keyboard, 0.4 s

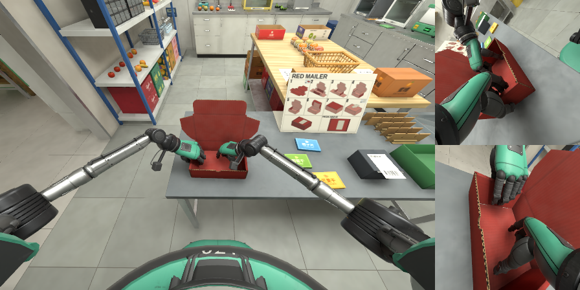R 39 570 371, -1 100 1, -77 -2 64, 64, tips 14 -8 124, 14 96 126, 6 45 63, -11 43 56, -22 42 51. L -105 551 360, 1 98 20, -100 1 3, 25, tips 15 -31 125, 21 -74 125, 3 -69 126, -13 -64 123, -28 -64 110. Base. Head 0 47. Camera 585, 0 77 64, 100 0 0

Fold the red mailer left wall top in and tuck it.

R> x15 L> a1 f1 k3 x22 thumb 4 -31 -16 index -1 20 -6 middle 0 13 -4 ring 0 1 -1 little 0 -3 0
